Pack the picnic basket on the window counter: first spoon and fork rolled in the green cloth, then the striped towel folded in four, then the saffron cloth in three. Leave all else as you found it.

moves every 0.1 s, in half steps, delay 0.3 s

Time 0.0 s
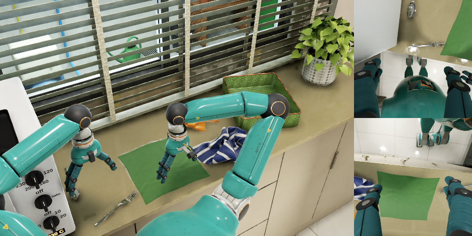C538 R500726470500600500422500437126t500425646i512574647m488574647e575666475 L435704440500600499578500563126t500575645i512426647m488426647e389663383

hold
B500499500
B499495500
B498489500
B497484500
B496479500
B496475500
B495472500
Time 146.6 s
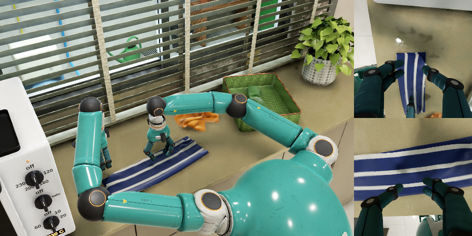C538 R482744504500600501585499553040t500471645i512528647m488528647e555695518 L433723476499600500449499586036t500527645i512474647m488474646e444693408

R493520508500494500500
R489534511500492500500
R486544511500490500500
R490544510500492500500
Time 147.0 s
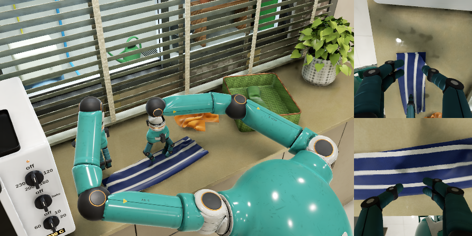C538 R481745504500600500584500554040t500471645i512528647m488528647e554696518 L433723476499600500449499586036t500527645i512474647m488474646e444693408

R495538506
R497526502
R498516501
R500508500
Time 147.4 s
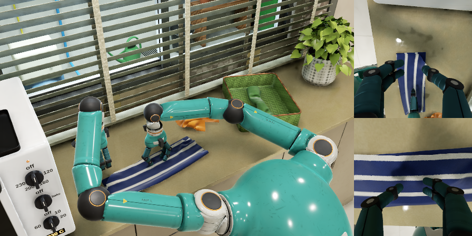C538 R479753507500600500580500560040t500471645i512528647m488528647e553701517 L433723476499600500449499586036t500527645i512474647m488474646e444693408

hold
hold
hold
R500502500
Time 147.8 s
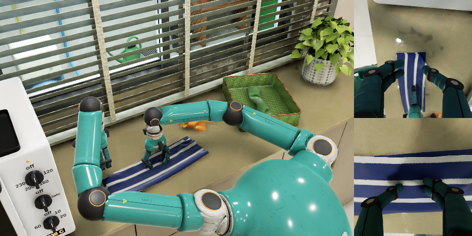C538 R478757507500600500580500560040t500471645i512528647m488528647e552703518 L433723476499600500449499586036t500527645i512474647m488474646e444693408

R500504500
R500506500
R500508500t500504500i500496500m500496500
hold
Rt500504500i500496500m500496500
Rt500504500i500496500m500496500
Rt500504500i500496500m500496500
Rt500504500m500496500
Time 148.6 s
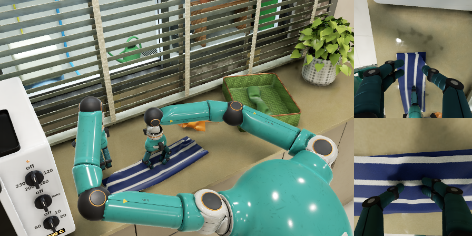C538 R478757507500600500580500560035t500474645i512525646m488525646e552703518 L433723476499600500449499586036t500527645i512474647m488474646e444693408

Rt500504500i500496500m500496500
Rt500504500i500496500m500496500
Rt500504501m500496501
Rt500504501i500496501m500496501
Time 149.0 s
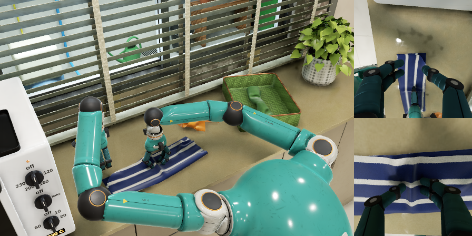C538 R478757507500600500580500560028t500477645i512522646m488522646e552703518 L433723476499600500449499586036t500527645i512474647m488474646e444693408

Rt500504500m500496500
R500508500t500505500i500496500m500495500
Rt500506500i500495500m500495500
Ri500495500m500495500
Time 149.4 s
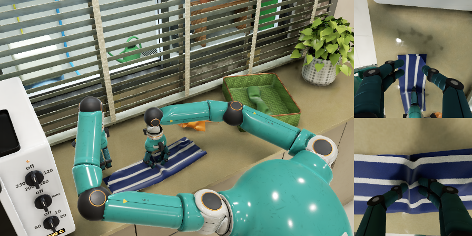C538 R478757507500600500580500560020t500481646i512518646m488518647e553703518 L433723476499600500449499586036t500527645i512474647m488474646e444693408

Rt500505500i500496500m500495500
Rt500506500i500495500m500495500
R500506500t500505500i500495500m500495500
Rt500505500m500495500
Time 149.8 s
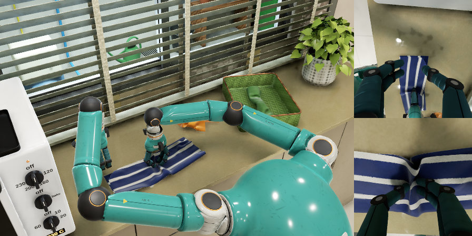C538 R478757507500600500580500560010t500486646i512514647m488514647e553703518 L433723476499600500449499586036t500527645i512474647m488474646e444693408

R500508500t500500499i500494500m500494500
Rt500500499i500494499m500494499
Ri500493499m500493499
Ri500499499m500493499
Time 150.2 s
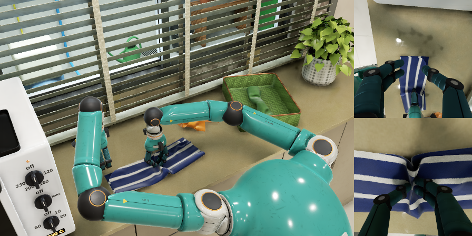C538 R478757507500600500580500560005t500489646i512511647m488510647e552703518 L433723476499600500449499586036t500527645i512474647m488474646e444693408

R499508498500498500500m500493499
Ri500498499m500498499
R499506498500500500500t500506497i500494498m500495497
Rt500510496i500491497m500493496
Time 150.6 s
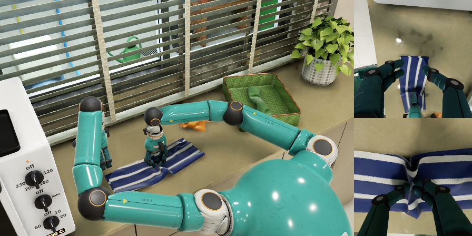C538 R478757507500600500580500560004t500486646i512509647m488506648e552703518 L433723476499600500449499586036t500527645i512474647m488474646e444693408

Rt500513495i500490496m500490496
R500506500t500512495m500490496
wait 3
R500500500
R502490499
R502474499
R502458499
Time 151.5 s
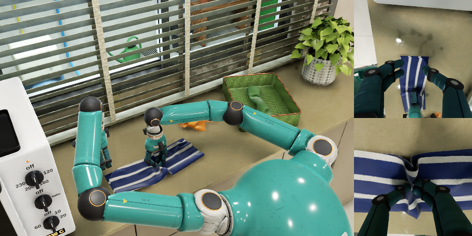C538 R478757507500600501580500560001t500488645i512507646m488506647e553703518 L433723476499600500449499586036t500527645i512474647m488474646e444693408

R504444499
R508434501
R512426503
R515420503
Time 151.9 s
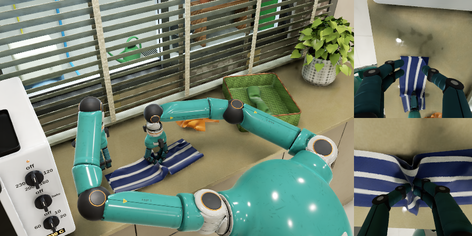C538 R479752507500600500580500560000t500489645i512507646m488505647e553700517 L433723476499600500449499586036t500527645i512474647m488474646e444693408

R515420503499502498500
R516420505
R519422505
R523424507500500503500
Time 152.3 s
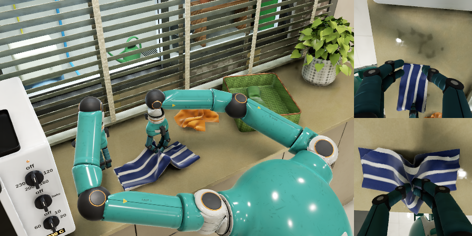C538 R481736507500600501580500560000t500489645i512507646m488505647e555692516 L433723476499600500449499586036t500527645i512474647m488474646e444693408

R529426511499500506500
R532428516499500506500
R537430519501500507500
R540432519502500509500
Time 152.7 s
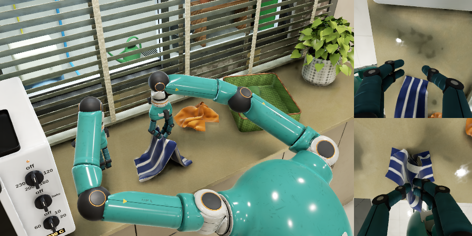C538 R485719509499600500580501559000t500489645i512507646m488505647e557683514 L433723476499600500449499586036t500527645i512474647m488474646e444693408

R542432521502500509500
R540432519499500508500
R537434519499500508500
R535440519501500507500
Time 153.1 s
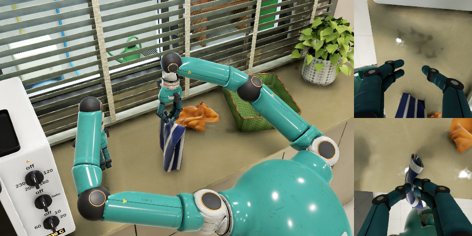C538 R493703513493600501580505559000t500489645i512507646m488505647e566675519 L433723476499600500449499586036t500527645i512474647m488474646e444693408

R528456514501500507500
R517472509
R508486504
hold
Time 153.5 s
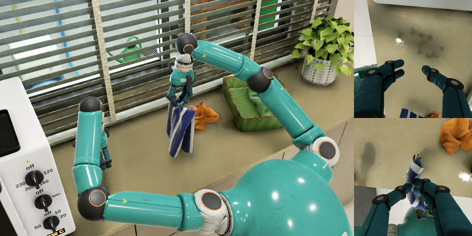C538 R502688517487599501580510560000t500489645i512507646m488505647e574669522 L433723476499600500449499586036t500527645i512474647m488474646e444693408

R500500500
hold
hold
hold
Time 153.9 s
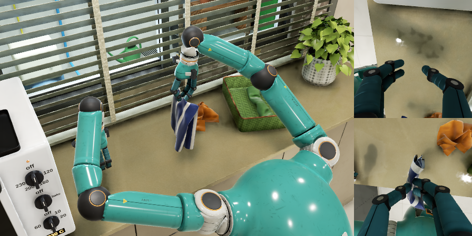C538 R504684518485599501580512559000t500489645i512507646m488505647e576667523 L433723476499600500449499586036t500527645i512474647m488474646e444693408

hold
hold
hold
hold
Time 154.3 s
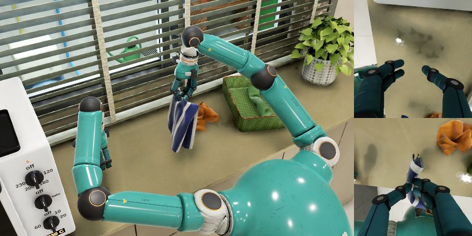C538 R504684518485599501580512559000t500489645i512507646m488505647e576667523 L433723476499600500449499586036t500527645i512474647m488474646e444693408

hold
hold
hold
hold
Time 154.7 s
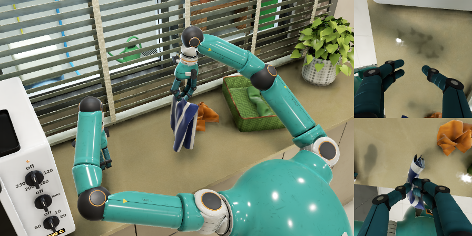C538 R504684518485599501580512559000t500489645i512507646m488505647e576667523 L433723476499600500449499586036t500527645i512474647m488474646e444693408

hold
hold
hold
hold
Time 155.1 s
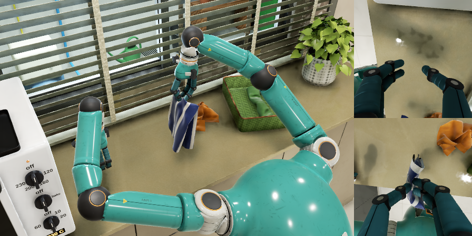C538 R504684518485599501580512559000t500489645i512507646m488505647e576667523 L433723476499600500449499586036t500527645i512474647m488474646e444693408

hold
hold
hold
hold
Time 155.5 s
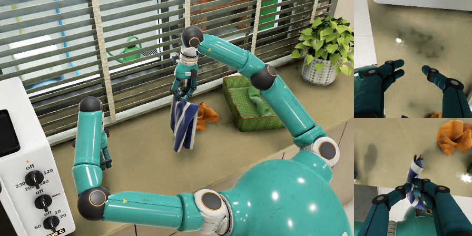C538 R504685518485599501580512559000t500489645i512507646m488505647e576667523 L433723476499600500449499586036t500527645i512474647m488474646e444693408

hold
hold
R510500513503498500500
R524498527506494501500
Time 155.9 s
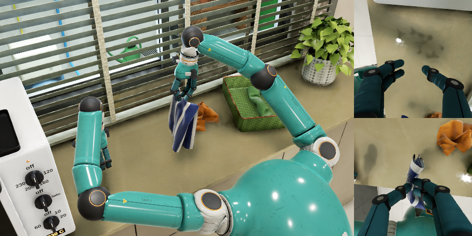C538 R504684518485599501580512559000t500489645i512507646m488505647e576667523 L433723476499600500449499586036t500527645i512474647m488474646e444693408

R544496547507488502500
R559492563510482503500
R568492574512480503500
R571494579514480502500
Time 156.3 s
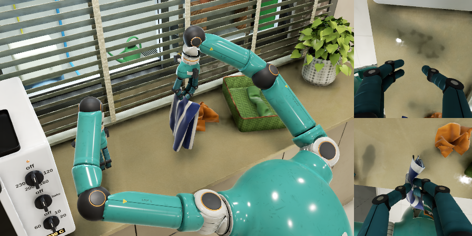C538 R506684521485599503578510561000t500489645i512507646m488505647e578667525 L433723476499600500449499586036t500527645i512474647m488474646e444693408

R571494579514480502500e581496533
R571492579512480503500e584494526
R573490578514478505500
R572494581515478503500
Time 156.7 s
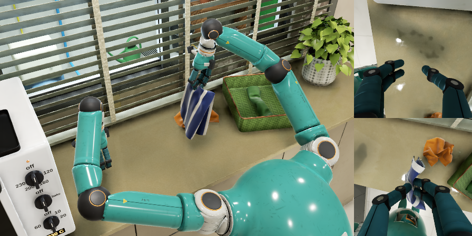C538 R520683537482598509568506573000t500489645i512507646m488505647e593668536 L433723476499600500449499586036t500527645i512474647m488474646e444693408

R571494582514480502500
R571492579514480502500
R570496580514480499500
R568498581516480498500
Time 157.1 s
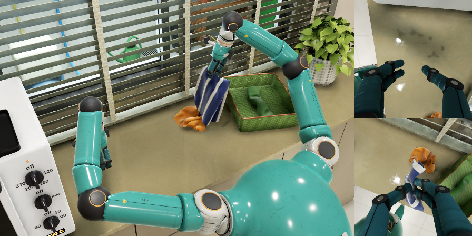C538 R536681554477596516555499583000t500489645i512507646m488505647e611669542 L433723476499600500449499586036t500527645i512474647m488474646e444693408

R565502584516480495500
R562504586517480492500
R559508586517480489500
R560508588517480489500 L501500502t500504500i500496500m500495500
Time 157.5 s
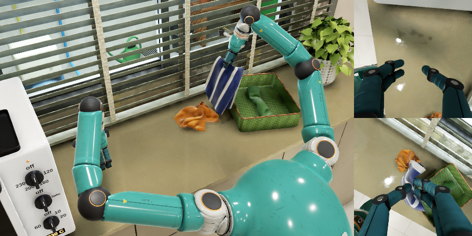C538 R551680573473594523542490590000t500489645i512507646m488505647e623673546 L433723476499600500449499586036t500527645i512474647m488474646e444693408

R560506588518480491500 L510500510500502500500t500513500i500487500m500487500
R560508588520480490500e523506500 L524502522500506500500t500516500i500484500m500483500e501492514
R560508588520480490500 L545502539500510500500t500513500
R559506586518480491500 L563502555500512500500
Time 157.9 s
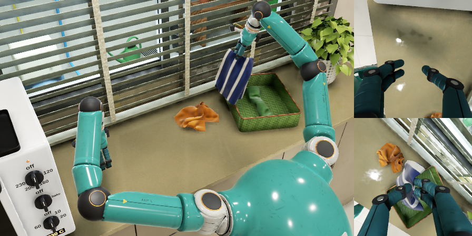C538 R565681592476592530527476593000t500489645i512507646m488505647e629676547 L433723477499600500449499586037t500528645i512473647m488474646e444693408

R560508588519480488500 L570504565500514500500m500497500
R560510588519480488500 L573506568499516498500
R554514580515482491500 L574504567499516498500i500499500e507488568
R549522566510484490500 L575504568500516500500
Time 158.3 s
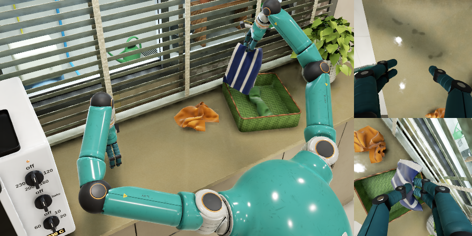C538 R578682612477589539510462592000t500489645i512507646m488505647e632678547 L442723485499600500455499589067t500543645i512459647m488458647e444692414

R535540539499488488500 L575504568502516499500
R521558514487494487500 L574504567502516499500
R509570493480498487500 L574504567500516500500e525488574
R504576476475500487500 L575506568500516500500
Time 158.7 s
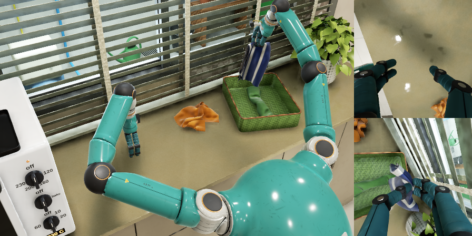C538 R590686629478586545494453588000t500489645i512507646m488505647e629679548 L459724500499600500466500594069t500544645i512458647m488457647e446690430

R506574462475500487500 L574510569502518499500
R505570454476500488500 L573514568502520499500
R508564445477500490500 L570518567500520500500
R508562441475500491500 L570522567500520500500e545504571
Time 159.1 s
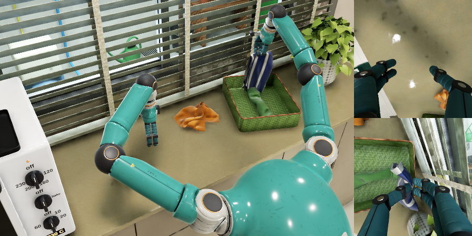C538 R593701629485594532488466593000t500489645i512507646m488505647e628684551 L476725514499600499478500598069t500544645i512457647m488457647e451688447

R508562438475500491500 L570526567502522499500e549502566
R508560438477500490500 L569526570503522500500
R508560438481500492500 L569526570501522502500
R508560438486500495500 L570524567500522500500
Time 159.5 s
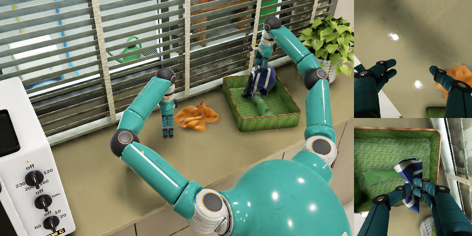C538 R595716617494599515485484598000t500489645i512507646m488505647e637690552 L492729529500600499494501600069t500544645i512457647m488457647e460689464

R511560439493500498500 L570524567502522499500
R511560436 L570524567503522500500e578510556
R509558437497500500500e556508477 L566524565501520502500
R509552443e547502476 L562522561500518500500
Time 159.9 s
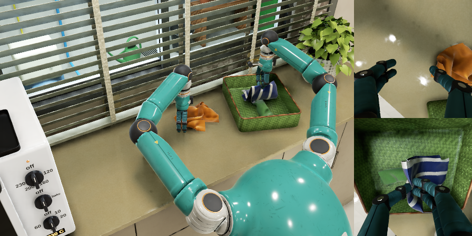C538 R597730603500600502485498599000t500489645i512507646m488505647e647696551 L507735545499600499511501599069t500544645i512457647m488457647e474692479

R506544452 L545518546502514499500
R505536461m500492496 L528512529503510500500
R504524472t500504498i500498499m500498498 L514502515
R504518482t500494500i500508500m500510500 L505502504
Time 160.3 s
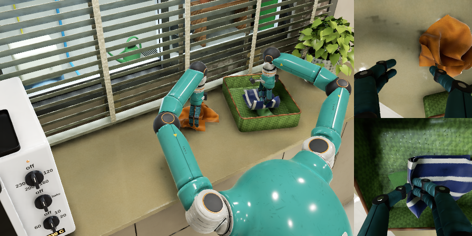C538 R599743589501600500485500599000t500489645i512506646m488505647e659698546 L522740559500600499526501597069t500544645i512457647m488457647e493695491

R501510492t500488500i500516500m500517500
Rt500486501i500516500m500518500
Rm500512500
Rt500496500i500505500
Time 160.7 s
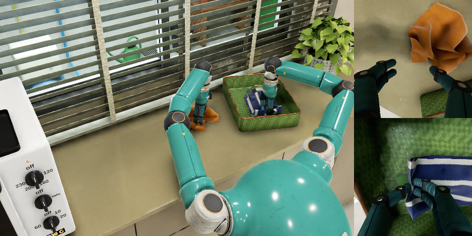C538 R600749583501600500485500599001t500489645i512508646m488506646e664699544 L526742563499600500530500595069t500544645i512457647m488457647e500696494

Rt500499500
R500498500
R500490500501500502500
R499476498
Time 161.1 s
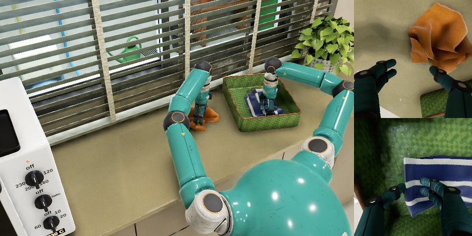C538 R600749582501600500485500599030t500476645i512523646m488523646e664699544 L526742563499600500530500595069t500544645i512457647m488457647e499696494

R500448497501500502500
R499424496504500502500
R501412494504500502500
R501410494504500502500
